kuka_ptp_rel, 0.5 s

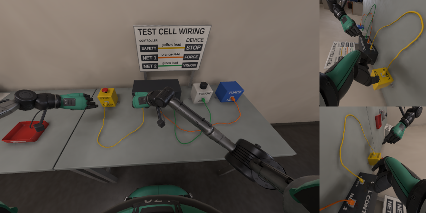R joints 39 17 -49 102 35 -57 -52, 521 75 141, 67 3 -74, -5 100 0, 26, tips 15 19 124, 15 76 125, 6 44 74, -10 41 66, -22 39 59. L joints 33 79 -42 95 126 -42 -119, 520 351 141, 66 -3 -75, 3 100 0, 26, tips 15 -19 124, 15 -75 126, 6 -43 74, -10 -40 66, -22 -39 59. Torso joints 289. Base. Head -2 43. Camera 117 -3 563, 67 -3 -74, -4 -100 0

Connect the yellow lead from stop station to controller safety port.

R: PTP_REL {A1 -1.38, A2 1.68, A3 0.13, A4 6.11, A5 -1.45, A6 -3.13, A7 2.87}
R: GRIP(26.2)
L: PTP_REL {A1 -3.69, A2 7.25, A3 1.01, A4 5.17, A5 7.12, A6 2.86, A7 -3.33}
L: GRIP(25.4)
